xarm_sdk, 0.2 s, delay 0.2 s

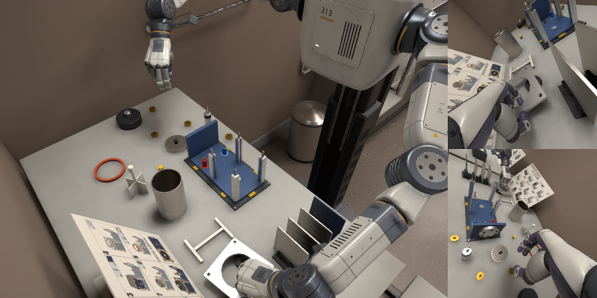R 459 -378 1098, 0 0 -100, 75 66 0, 28, tips 15 25 124, 23 69 125, 6 68 125, -10 41 66, -21 39 59. L 669 219 905, 1 -6 -100, -16 99 -6, 5, tips 17 -32 107, 19 -61 110, 6 -44 63, -10 -41 57, -21 -38 54. Base. Camera 907 404 1678, -46 -53 -71, -73 68 -3
right.set_servo_cartesian([458.7, -378.3, 1098.2, 180.0, 0.0, 131.6])
right.set_gripper_position(249)
right.move_thumb(14.8, 25.4, 123.9)
right.move_index(23.3, 68.8, 125.4)
right.move_middle(6.2, 68.2, 125.4)
right.move_ring(-10.0, 40.6, 66.0)
right.move_little(-21.0, 38.7, 59.4)
left.set_servo_cartesian([669.5, 218.6, 905.3, -176.8, 0.1, -170.9])
left.set_gripper_position(45)
left.move_thumb(17.3, -32.4, 106.6)
left.move_index(18.8, -61.1, 110.0)
left.move_middle(6.1, -43.8, 62.8)
left.move_ring(-9.8, -41.0, 57.1)
left.move_little(-20.6, -37.9, 53.8)
base.move(0.0, 0.0, 0.0)

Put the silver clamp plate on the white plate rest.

right.set_servo_cartesian([458.7, -378.5, 1098.1, 180.0, 0.0, 131.6])
right.set_gripper_position(252)
right.move_thumb(14.7, 25.5, 123.9)
right.move_index(23.3, 68.8, 125.3)
right.move_middle(5.6, 69.1, 125.3)
right.move_ring(-10.0, 40.4, 65.7)
right.move_little(-20.7, 38.7, 59.4)
left.set_servo_cartesian([669.5, 218.4, 908.3, -175.9, 0.0, -170.8])
left.set_gripper_position(0)
left.move_thumb(20.6, -54.5, 92.3)
left.move_index(23.1, -35.5, 90.0)
left.move_middle(6.1, -43.8, 62.7)
left.move_ring(-10.2, -40.8, 57.4)
left.move_little(-20.3, -38.4, 54.0)
